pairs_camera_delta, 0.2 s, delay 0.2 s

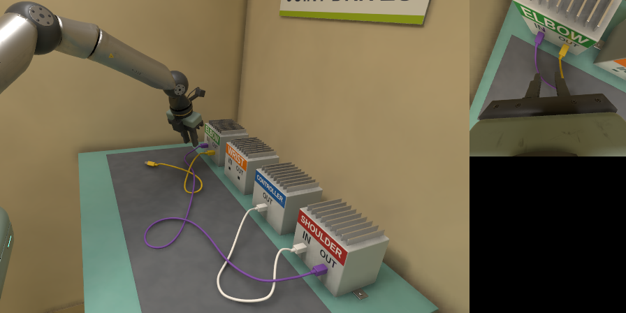R -149 -52 1060, 11 70 71, 83 33 -45, 28. Camera 484, 8 -91 -41

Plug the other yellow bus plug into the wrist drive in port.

position x=-21 y=+1 z=-12 rotation rx=+3.5 ry=-26.9 rz=-7.1
